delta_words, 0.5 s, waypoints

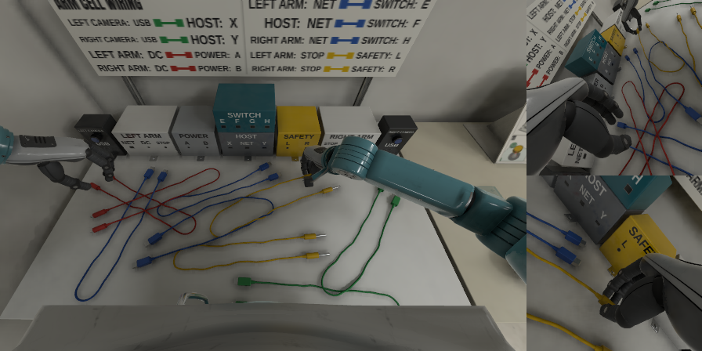R 137 505 353, 1 100 0, -23 0 97, 8, tips 16 35 124, 24 58 125, 7 58 125. L -361 373 248, 0 100 0, -77 0 -64, 27, tips 15 -26 124, 24 -68 125, 6 -68 125. Base. Head 0 55. Camera 546, 0 82 57, 100 0 0

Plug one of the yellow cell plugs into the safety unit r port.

R up 27 away 4 ccw 33 close 8t502519493i498491497m499490495 L right 0 open 1t500501500i500499500m500500500 B500500500
